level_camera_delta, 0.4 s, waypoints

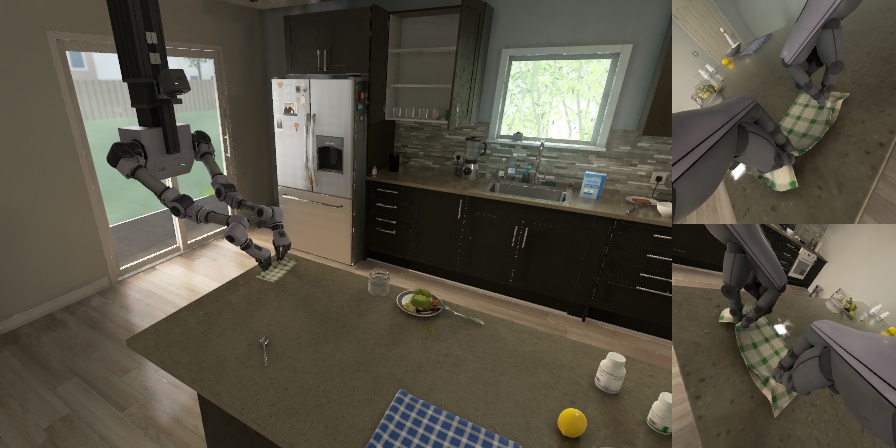R -332 817 1489, 3 100 9, 100 -4 3, 0, tips 14 45 123, 21 50 126, 5 47 124, -12 43 55, -28 40 51. L -279 817 1585, -5 100 -7, -51 3 86, 0, tips 14 -37 125, 20 -48 125, 5 -47 125, -12 -43 56, -28 -40 51. Base. Camera 852, 0 37 93, 100 0 0

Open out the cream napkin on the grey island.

R503484492506502499500t504518492i499488495m500493495r500500500l500500500 L509484503496499505500t505465484i499516493m500513492r500500501l500500500 B500500500
